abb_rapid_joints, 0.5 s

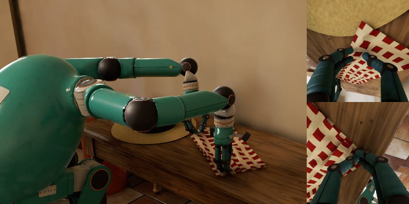R joints -35 78 74 107 -85 83 -21, 369 -590 484, 0 0 -100, -94 -34 0, 0, tips 0 -5 146, 12 3 146, -12 5 148. L joints 144 -15 -67 12 -82 81 49, 525 -326 492, -18 -31 -93, 98 -14 -15, 20, tips 0 19 145, 12 -18 147, -12 -18 146. Torso joints 18. Camera -741 -1545 1243, 62 71 -34, 73 -68 -8
T_ROB_R: MoveAbsJ [-35.0,77.5,74.0,106.7,-84.8,83.1,-20.8], vmax, fine, tool0;
T_ROB_R: g_MoveTo 0.0;
T_ROB_R: Set_thumb [0.0,-4.6,146.3];
T_ROB_R: Set_index [11.5,2.6,146.0];
T_ROB_R: Set_middle [-11.5,4.8,148.3];
T_ROB_L: MoveAbsJ [144.2,-15.2,-66.7,11.6,-81.8,81.1,48.9], vmax, fine, tool0;
T_ROB_L: g_MoveTo 20.0;
T_ROB_L: Set_thumb [0.0,19.0,145.3];
T_ROB_L: Set_index [11.5,-18.1,146.6];
T_ROB_L: Set_middle [-11.5,-18.1,146.3];
Set_torso [18.2];

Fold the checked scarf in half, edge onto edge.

T_ROB_R: MoveAbsJ [-35.0,77.5,74.4,106.7,-84.6,83.5,-20.9], vmax, fine, tool0;
T_ROB_R: Set_thumb [0.0,6.6,140.9];
T_ROB_R: Set_index [11.5,-3.2,143.2];
T_ROB_R: Set_middle [-11.5,-6.3,143.5];
T_ROB_L: MoveAbsJ [145.3,-15.3,-78.3,11.0,-69.6,79.6,48.2], vmax, fine, tool0;
T_ROB_L: g_MoveTo 19.7;
T_ROB_L: Set_thumb [0.0,18.7,145.7];
T_ROB_L: Set_index [11.5,-18.0,146.6];
T_ROB_L: Set_middle [-11.5,-18.9,146.5];
Set_torso [14.7];
